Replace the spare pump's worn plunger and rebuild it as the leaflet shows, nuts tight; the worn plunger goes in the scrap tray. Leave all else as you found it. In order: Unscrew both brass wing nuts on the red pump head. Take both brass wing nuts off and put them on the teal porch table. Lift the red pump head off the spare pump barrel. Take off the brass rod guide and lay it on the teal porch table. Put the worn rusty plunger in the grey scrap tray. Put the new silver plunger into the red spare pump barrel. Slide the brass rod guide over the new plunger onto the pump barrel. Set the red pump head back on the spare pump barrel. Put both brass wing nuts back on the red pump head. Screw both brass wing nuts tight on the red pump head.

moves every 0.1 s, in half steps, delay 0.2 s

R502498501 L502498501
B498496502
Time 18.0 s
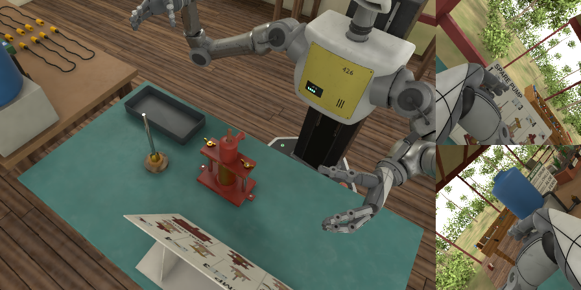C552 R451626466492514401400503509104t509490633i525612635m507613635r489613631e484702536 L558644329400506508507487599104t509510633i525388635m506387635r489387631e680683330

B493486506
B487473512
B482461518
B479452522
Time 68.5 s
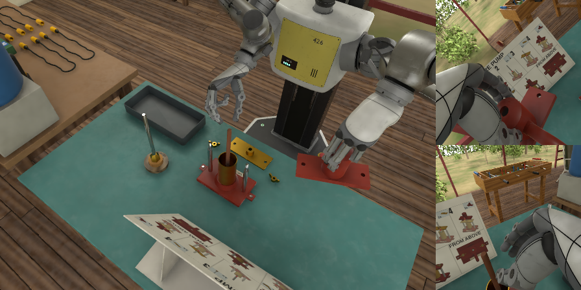C552 R506654393511575435401500484027t515529634i525572635m507572635r489544572e474587490 L565633347499600500572500570043t514479634i526421636m508420636r489453560e656629371

R502530475 Lt501464489
R503534472 Lt501464488
R504530476 Lt501464488
R501522484 Lt501464489
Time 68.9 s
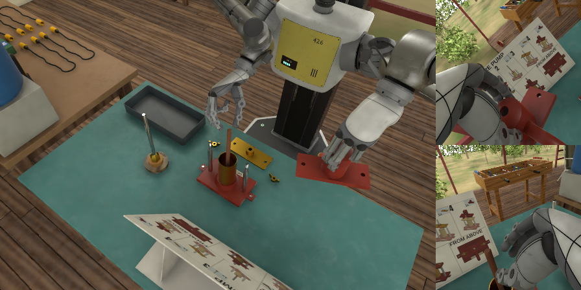C552 R507660388511576436401500484027t515529634i525572635m507572635r489544572e475591484 L565633347500600500572500570043t514479634i526421636m508420636r489453560e656629371

R502516488 Lt501464489
R503512492 Lt501464489
Lt501464488
Lt501464488
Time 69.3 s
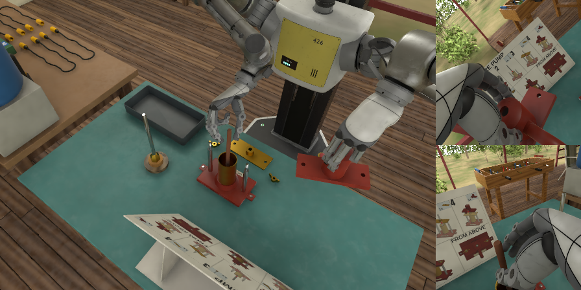C552 R507665383511576435401500484027t515529634i525572635m507572635r489544572e476594479 L565633347500600500572500570043t514479634i526421636m508420636r489453560e656628371

Rm500499500 Lt501464489
Rt501504500i500497500m500496500 Lt501464489
Ri500496500m500495500 Lt501464489
Rt501504500i500496500m500495500 Lt501464488
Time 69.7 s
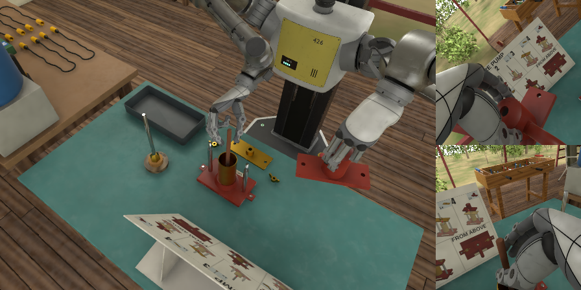C552 R507665383511576435401500484026t515529634i526572635m507572635r489544572e476594479 L565633347499600500572500570043t514479634i526421636m508420636r489453560e656629371

Rt501503500i500496500m500495500 Lt501464488
Rt501503500i500496500m500495500 Lt501464489
Rt501503500i500496500m500495500 Lt501464489
Rt501503500i500496500m500495500 Lt501464488
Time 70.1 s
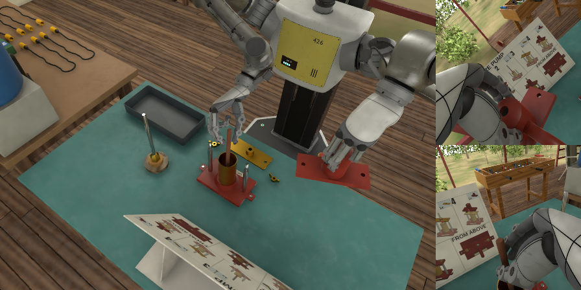C552 R507665383511576435401500484015t516535634i526567635m507565635r489544572e476594479 L565633347499600500572500570043t514479634i526421636m508420636r489453560e656629371

Rt501503500i500495500m500495500 Lt501464488
Rt501503500i500495500m499500500 Lt501464489
Rt500499500i500495500 Lt501464489
Rt500502499i500499499m500497498 Lt501464488
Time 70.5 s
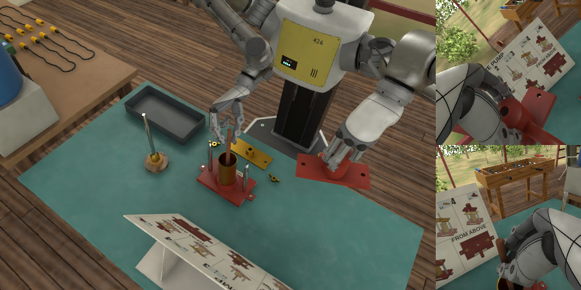C552 R507665383511575435401500484008t516537634i526561636m507560636r489544572e476594479 L565633347499600500572500570043t514479634i526421636m508420636r489453560e656629371

Rt501511496i499495497m500492497r500500498 Lt501464488
Rt502518494i498494497m500490496r500500497 Lt501464489
Rt502516495i498493498m499492497r500500497 Lt501464489
Rt501516495m499491496r500500497 Lt501464488
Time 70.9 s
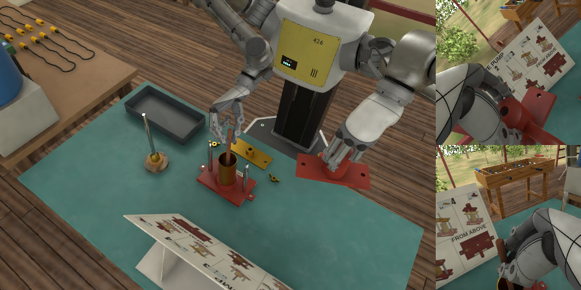C552 R507665383511576435401500484005t517538634i526560635m507559635r489544571e476594479 L565633347500600500572500570043t514479634i526421636m508420636r489453560e656629371

Rt501516495i498492497r500500497 Lt502464488
Rt502519493i498491496m499489495r500500497 Lt502464488
Rt502519493r500500497 Lt502464489
Rt502521492i498491496m499488494r500501497 Lt502464489
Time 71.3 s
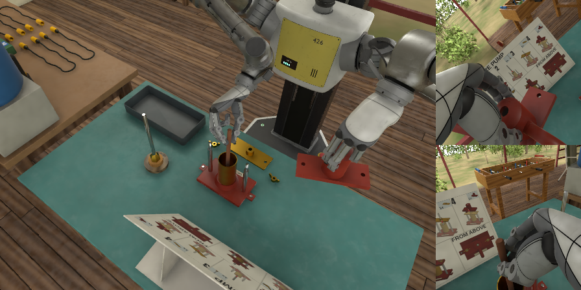C552 R507665383511576435401500484005t517539634i525560635m507559635r489544566e476594479 L565633347499600500572500570043t514479634i526421636m508420636r489453560e656629371

R501484504t502521492r500501497e506492502 Lt502464489
R501462503t502521492r500501497 Lt502464488
R501432503t502521492r500501498 Lt502464488
R500408506t502521492 Lt502464489
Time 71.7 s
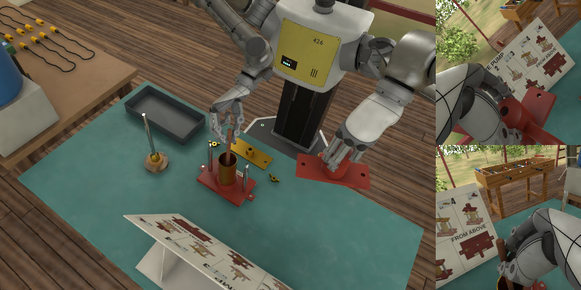C552 R507664383511576436401500484004t517539634i525560635m507559635r489545562e477592480 L565633346500600500572500570043t514479634i526421636m508420636r489453560e656628371

R499398508t502521492r500502499 Lt502464489
R501396504t502521492 Lt502464488
R499396502t502521492 Lt502464488
R499396504t502521492e513474524 Lt502464489
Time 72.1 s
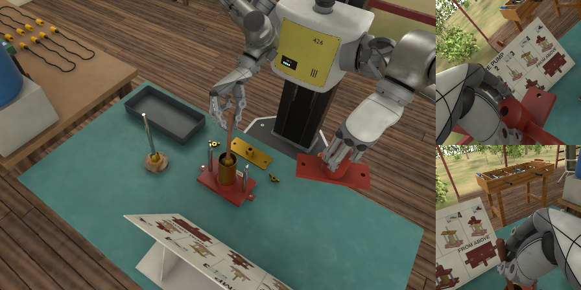C552 R507645383510576435401500484004t517539634i525560635m507559635r489547560e478585487 L565632347499600500572500570043t514479634i526421636m508420636r489453560e656628371

R484410522498496499500t502521492 Lt502464489
R464432545498492499500t502521492 Lt502464488
R441460567498490499500t502521492 Lt502464488
R429486579500486500500t502521492 Lt502464488
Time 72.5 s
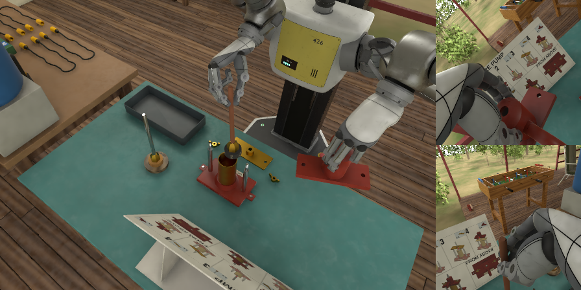C552 R505625385512576436402500482004t517539634i525560635m507559635r489547560e477581497 L566633346499600500572500570043t514479634i526421636m508420636r489453560e656629371

R423502583500484500500t501521492e436534601 Lt502464489
R425504584500486500500t501521492 Lt502464489
R427502583500486500500t501521492 Lt502464489
R427502583500484500500t501521492 Lt502464488
